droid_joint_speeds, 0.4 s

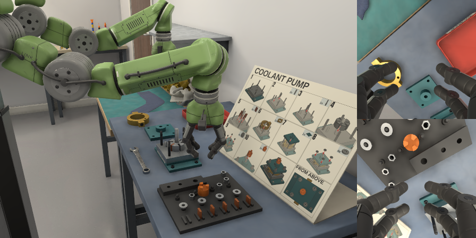R joints 4 -2 49 55 142 128 -31, 534 -194 98, 1 14 -99, -96 28 2, 23, tips 18 -19 147, 18 20 147, -18 19 147, -18 -19 147. L joints 12 -15 67 62 119 149 -101, 481 286 170, 0 0 -100, 89 -46 0, 55, tips 19 35 146, 18 -36 146, -18 -35 147, -18 35 146. Torso joints 845. Base. Camera 369 -899 481, 13 92 -38, 99 -14 -1

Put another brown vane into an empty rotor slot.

[0.38, 0.74, -0.47, -0.68, 0.15, -0.47, -1.07, 0.82, 0.000, 0.000, 0.000, 0.000, 0.000, 0.000, 0.000, 0.000, 0.000, 0.000, 0.000, 0.000, 0.00, 0.00, 0.00, 0.00, 0.00, 0.00, 0.00, 0.57, 0.000, 0.000, 0.000, 0.000, 0.000, 0.000, 0.000, 0.000, 0.000, 0.000, 0.000, 0.000, 0.000, 0.000, 0.000, 0.000]
